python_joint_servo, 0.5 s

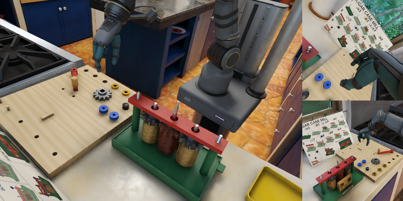R joints 23 14 2 83 22 52 -39, 544 -123 205, 0 0 -100, 99 15 0, 29, tips 13 11 105, 13 67 105, 5 37 62. Torso joints 532. Base. Camera 846 267 471, -63 -48 -61, -67 74 11
arm.servo_j([0.407, 0.253, 0.036, 1.442, 0.380, 0.908, -0.678])
arm.gripper.move(0.029)
arm.move_thumb(0.013, 0.011, 0.105)
arm.move_index(0.013, 0.067, 0.105)
arm.move_middle(0.005, 0.037, 0.062)
torso.move(0.532)
base.move(0.000, 0.000, 0.000)

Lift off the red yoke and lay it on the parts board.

arm.servo_j([0.189, 0.076, 0.108, 1.583, 0.162, 0.857, -0.285])
arm.move_thumb(0.012, 0.011, 0.105)
